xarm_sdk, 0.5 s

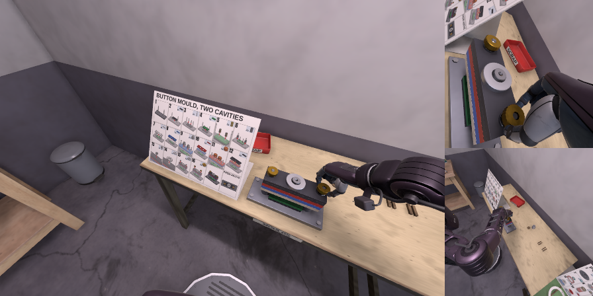R 460 -125 154, 1 0 -100, 72 69 1, 15, tips 11 20 104, 12 58 106, 6 38 53, -9 36 47, -18 35 43. Base. Camera 125 31 561, 63 30 -72, 43 -90 0
arm.set_servo_cartesian([459.8, -125.4, 154.0, 179.6, 0.4, 133.6])
arm.set_gripper_position(161)
arm.move_thumb(11.2, 20.1, 104.3)
arm.move_index(12.1, 58.2, 105.6)
arm.move_middle(5.6, 37.7, 53.0)
arm.move_ring(-8.7, 36.0, 47.2)
arm.move_little(-18.2, 35.0, 42.6)
base.move(0.0, 0.0, 0.0)

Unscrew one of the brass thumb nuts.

arm.set_servo_cartesian([458.6, -125.0, 154.7, 179.6, 0.4, 133.5])
arm.set_gripper_position(283)
arm.move_thumb(11.0, 11.5, 104.5)
arm.move_index(11.9, 67.9, 105.8)
arm.move_middle(5.6, 37.7, 54.0)
arm.move_ring(-8.7, 35.0, 48.2)
arm.move_little(-18.2, 34.0, 43.6)
base.move(-0.2, -0.1, 0.0)
